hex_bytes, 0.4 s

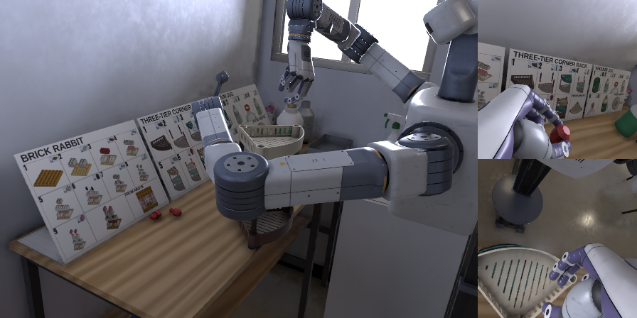R 144 229 1103, -42 85 33, 45 51 -73, 30, tips 15 24 124, 24 69 125, 6 70 125, -10 40 66, -22 39 60. L -29 344 1173, 54 48 69, 79 -2 -61, 9, tips 14 -29 124, 15 -62 126, 7 -45 63, -10 -43 56, -22 -42 51. Camera 659, 2 36 93, 100 -6 0

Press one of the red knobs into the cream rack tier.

800800800800800800AEB800800800800800800800800800800800800800800800AA3A1182275EAF482BFFF80D7B37CE80F8377CF800800800800800800800800800
